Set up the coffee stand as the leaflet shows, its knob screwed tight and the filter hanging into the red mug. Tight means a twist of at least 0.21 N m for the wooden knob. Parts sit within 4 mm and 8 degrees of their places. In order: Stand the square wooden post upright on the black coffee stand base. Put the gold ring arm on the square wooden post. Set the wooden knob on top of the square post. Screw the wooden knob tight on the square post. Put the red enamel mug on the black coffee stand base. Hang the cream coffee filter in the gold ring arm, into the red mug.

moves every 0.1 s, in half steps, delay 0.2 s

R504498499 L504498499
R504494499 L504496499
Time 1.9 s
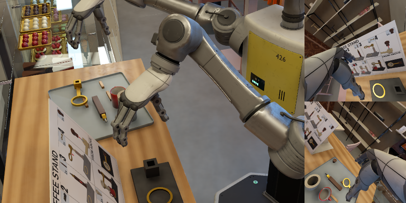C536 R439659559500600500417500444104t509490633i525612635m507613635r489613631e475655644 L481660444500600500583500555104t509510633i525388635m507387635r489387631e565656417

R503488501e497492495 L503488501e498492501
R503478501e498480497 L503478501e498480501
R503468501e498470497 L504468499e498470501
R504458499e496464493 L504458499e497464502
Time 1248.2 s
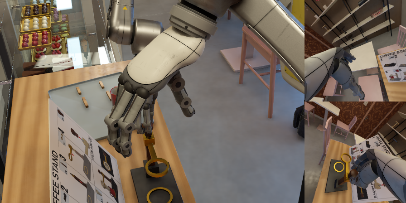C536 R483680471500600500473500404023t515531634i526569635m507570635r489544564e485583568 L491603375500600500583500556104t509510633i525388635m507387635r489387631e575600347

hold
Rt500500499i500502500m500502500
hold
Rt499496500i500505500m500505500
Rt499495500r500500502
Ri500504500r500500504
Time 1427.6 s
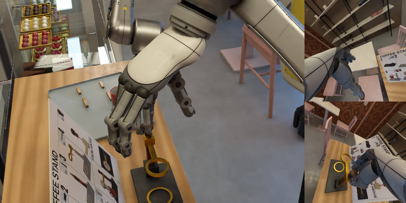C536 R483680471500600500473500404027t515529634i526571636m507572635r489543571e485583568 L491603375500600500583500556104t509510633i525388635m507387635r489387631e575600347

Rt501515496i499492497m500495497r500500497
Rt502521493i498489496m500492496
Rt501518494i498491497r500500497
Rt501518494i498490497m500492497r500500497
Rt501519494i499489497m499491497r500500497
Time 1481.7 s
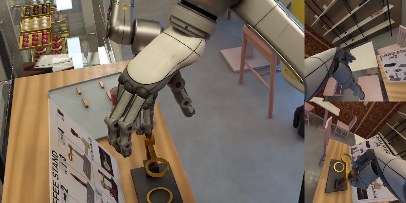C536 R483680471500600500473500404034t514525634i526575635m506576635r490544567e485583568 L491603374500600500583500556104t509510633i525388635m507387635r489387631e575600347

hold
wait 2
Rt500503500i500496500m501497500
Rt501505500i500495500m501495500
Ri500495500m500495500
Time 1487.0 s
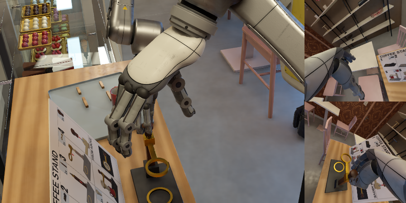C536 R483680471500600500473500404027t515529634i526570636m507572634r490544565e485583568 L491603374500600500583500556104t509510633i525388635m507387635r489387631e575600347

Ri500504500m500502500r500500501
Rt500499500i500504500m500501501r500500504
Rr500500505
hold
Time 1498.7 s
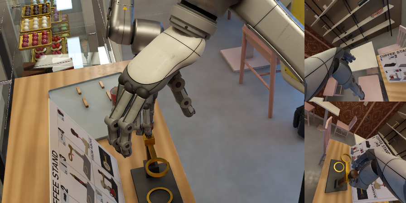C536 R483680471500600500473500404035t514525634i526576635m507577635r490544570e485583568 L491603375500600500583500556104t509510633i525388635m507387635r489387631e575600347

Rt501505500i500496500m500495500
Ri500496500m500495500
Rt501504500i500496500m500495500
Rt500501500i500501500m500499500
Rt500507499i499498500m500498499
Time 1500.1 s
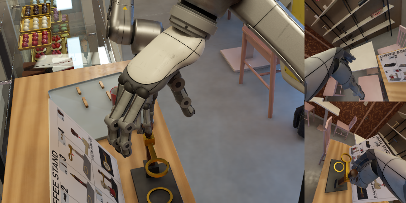C536 R483680471500600500473500404023t515531634i526570635m507570635r489544564e485583568 L491603375500600500583500556104t509510633i525388635m507387635r489387631e575600347

Rt500499500i499501500m500501500
Ri499502500m500501500
Rt500500499i500502500m500501500
Ri500502500m500502500
Rt500497500i500504500m500504500
Rt499497500i500502500
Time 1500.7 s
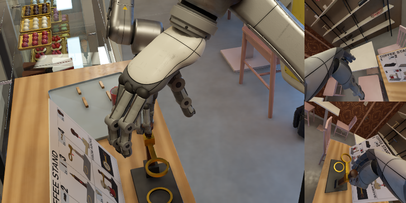C536 R483680471500600500473500404027t515529634i525572635m507572635r490544566e485583568 L491603374500600500583500556104t509510633i525388635m507387635r489387631e575600347

hold
Rt500498500i500501500m500502500r500500502
Rr500499503
Rr500499504
Rr500500503
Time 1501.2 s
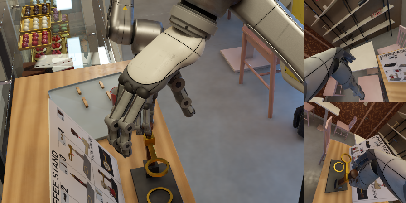C536 R483680471500600500473500404034t515526634i525575635m507576635r490544567e485583568 L491603374500600500583500556104t509510633i525388635m507387635r489387631e575600347

Ri501501500
Rt500503500i501499500m500497500r500500501
Rt501504500i501497500m500495500
hold
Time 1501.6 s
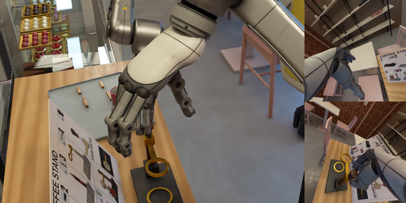C536 R483680471500600500473500404034t515526634i526576635m507576635r490543571e485583568 L491603374500600500583500556104t509510633i525388635m507387635r489387631e575600347

Rt500503500i500497500m500495500
Rt500503500i500497500
Rt500498500
Ri500497501m500501500
Rt500505499i499500500m500498499
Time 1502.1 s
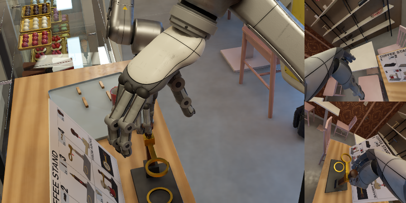C536 R483680471500600500473500404026t515529634i526571635m507571635r490543571e485583568 L491603375500600500583500556104t509510633i525388635m507387635r489387631e575600347

Rt501512498i499498499m500495498r500500497
Rt501516496i499496498m500492497
Rt501515496i499495498r500500497
Rt500507499i500497500m500496499r499500500
Rt500499500i500501500m499500500r500500502
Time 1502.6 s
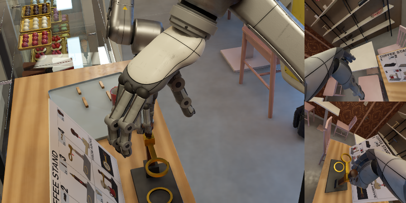C536 R483680471500600500473500404023t515531634i525570635m507570635r490543568e485583568 L491603375500600500583500556104t509510633i525388635m507387635r489387631e575600347

Rt500498500m500501500
Ri500502500m500501500
Rt500499500m500502500
Rt500499500i500502500m500502500
Rt499497500i500503500m500503500
hold
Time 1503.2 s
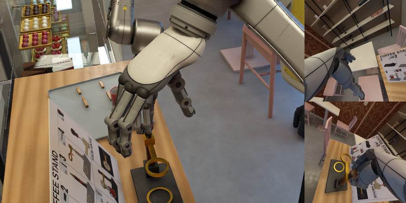C536 R483680471500600500473500404028t515528634i525572635m507572635r490543570e485583568 L491603374500600500583500556104t509510633i525388635m507387635r489387631e575600347

Rm500503500
Ri500502500r500500501
Rt500499500m500502500
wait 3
Rt500503500i500498500m500497500
Rt501504500i500497500m500495500
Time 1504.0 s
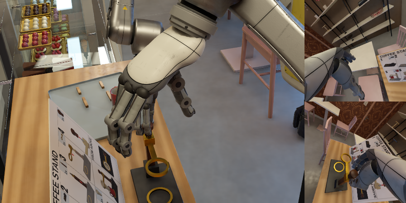C536 R483680471500600500473500404035t514525634i526576635m507576635r490543571e485583568 L491603374500600500583500556104t509510633i525388635m507387635r489387631e575600347

hold
Rt501504500i500497500m500495500
Ri500497500
Rt500498500
Ri500497501m500500499
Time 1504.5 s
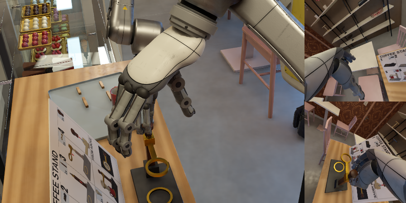C536 R483680471500600500473500404027t515529634i525572635m507571635r490543571e485583568 L491603375500600500583500556104t509510633i525388635m507387635r489387631e575600347

Rt500505499i500501500m500497499
Rt501512498i499498499m500495498r500500497
Rt501512498i499498499
Rt501510498m500494498r500500497
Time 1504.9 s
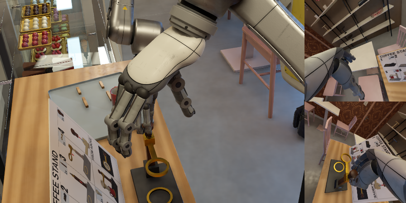C536 R483680471500600500473500404024t515530634i525571635m507570635r490543571e485583568 L491603374500600500583500556104t509510633i525388635m507387635r489387631e575600347

Rt500504499i500499500m500497499r499500500
Rt500499500i501500500m500499500r500500502
Rt500499500i500501500m500501500
Rt500499500
Rt500499500i500502500m500502500
Rt500499500i500502500
Rt499496500i500503500m500503500
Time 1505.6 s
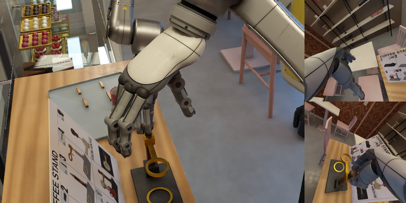C536 R483680471500600500473500404028t515528634i525572635m507572635r490543570e485583568 L491603374500600500583500556104t509510633i525388635m507387635r489387631e575600347

Rt500497500
Ri500502500m500504500
Ri500502500r500500501
hold
hold
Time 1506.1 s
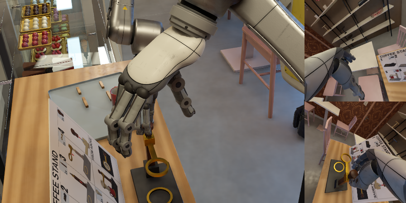C536 R483680471500600500473500404034t514525634i525575635m507576635r490543571e485583568 L491603374500600500583500556104t509510633i525388635m507387635r489387631e575600347

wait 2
Rt500503500i500498500m500497500
Rt501505500i500496500m500495500
hold
Rt501504500i500496500m500495500
Rt500499500i500496500
Rt500501500i500501500m500499500
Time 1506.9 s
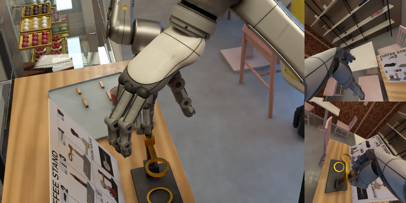C536 R483680471500600500473500404028t515529634i525573635m507572635r489543571e485583568 L491603375500600500583500556104t509510633i525388635m507387635r489387631e575600347

Rt501509498i500498499m499496498r500500499
Rt502519495i499494498m499493497r500500497
Rt502524492i499490497m499490495
Rt502522493m500490496r500500497
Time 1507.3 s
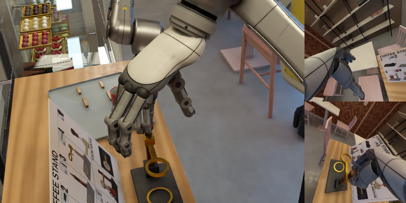C536 R483680471500600500473500404024t515530634i525571635m507570635r489543570e485583568 L491603374500600500583500556104t509510633i525388635m507387635r489387631e575600347

Rt501515496i499494499m500492498r500500497
Rt501515496r500500497
Rt501515496r500500497
Rt501514496m500493497r500501497
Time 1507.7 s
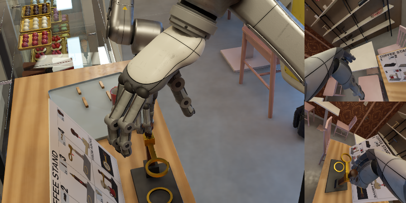C536 R483680471500600500473500404022t515531634i525570635m507569635r490543566e485583568 L491603375500600500583500556104t509510633i525388635m507387635r489387631e575600347

Rt500514496m500494497r500501497
Rt500507499i500498500m500497499r500500499
Rt500501500i500501500m500500501r500499502
Rt500499500
Ri500501500m500501500
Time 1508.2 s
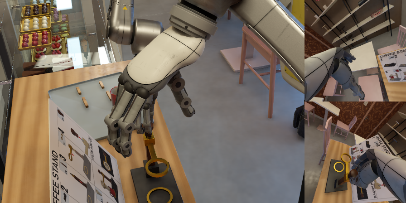C536 R483680471500600500473500404024t515530634i525570635m507570636r490544563e485583568 L491603375500600500583500556104t509510633i525388635m507387635r489387631e575600347

Rt500500499i500501500
Rt500499500i500502500m500502499
Rt499496500i500505500m500506500
Rt499495500i500504500m500506500r500500503
Rt499497500i500503500m500504500r500500505
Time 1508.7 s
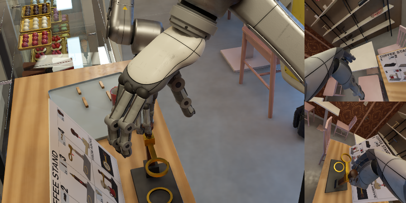C536 R483680471500600500473500404029t515528634i525573635m507573635r490543565e485583568 L491603374500600500583500556104t509510633i525388635m507387635r489387631e575600347

Rr500500505
hold
Ri500501500r500500502
hold
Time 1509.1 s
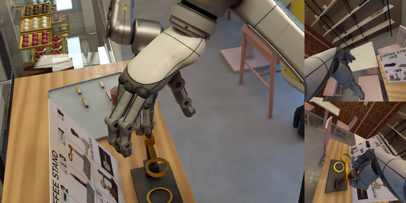C536 R483680471500600500473500404036t514525634i525576635m507577635r490543571e485583568 L491603374500600500583500556104t509510633i525388635m507387635r489387631e575600347

hold
Rt501504500i500497500m500496500
Rt501505500i500496500m500495500
Rm500495500
Rt501504500i500496500m500495500
Rt500499500i500496500
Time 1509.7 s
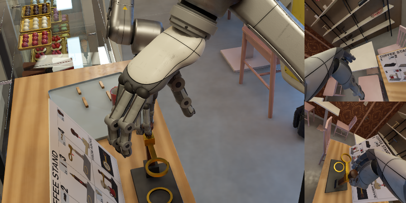C536 R483680471500600500473500404028t515529634i525573635m507572635r490543571e485583568 L491603375500600500583500556104t509510633i525388635m507387635r489387631e575600347

Ri500496500
Rt501508498i500499499m500497498r500501499
Rt501515496i499497498m500494497r500500497
Rt501513497i500498499m500495498
Rt501512497i499495499m500494498r500500497
